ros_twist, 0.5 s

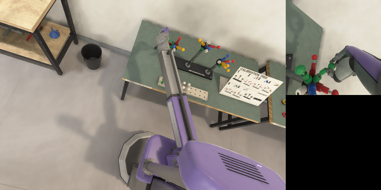R 894 316 1002, 50 -62 -61, 77 64 -2, 15, tips 18 32 122, 23 64 123, 5 61 122, -8 29 64, -17 31 56. Base. Camera -45 424 1960, 38 -7 -92, 31 -93 20

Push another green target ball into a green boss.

twist: {linear: {x: 0.001, y: 0.004, z: 0.003}, angular: {x: 0.00, y: 0.00, z: 0.00}}
gripper: {position: 0.001}
thumb: {thumb_x: -0.003, thumb_y: -0.001, thumb_z: 0.002}
index: {index_x: 0.000, index_y: 0.000, index_z: 0.000}
middle: {middle_x: 0.000, middle_y: 0.000, middle_z: 0.000}
ring: {ring_x: 0.000, ring_y: 0.000, ring_z: 0.000}
little: {little_x: 0.000, little_y: 0.000, little_z: 0.000}
cmd_vel: {linear: {x: 0.000, y: 0.000}, angular: {z: 0.000}}
